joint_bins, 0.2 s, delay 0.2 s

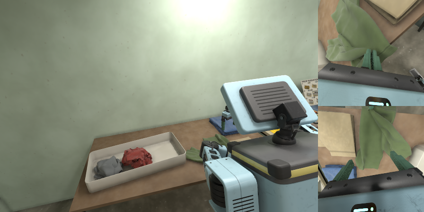R joints 113 20 -76 74 88 -105 37, 568 -115 279, 0 0 -100, -29 96 0, 107. L joints 94 -12 -108 97 34 -97 -127, 397 -129 66, 67 2 -75, -65 -46 -60, 5. Torso joints 455. Base. Camera -302 510 906, 91 -13 -40, -18 -98 -9

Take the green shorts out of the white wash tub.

128 128 128 128 128 128 128 249 130 120 118 120 128 134 112 0 128 128 128 128
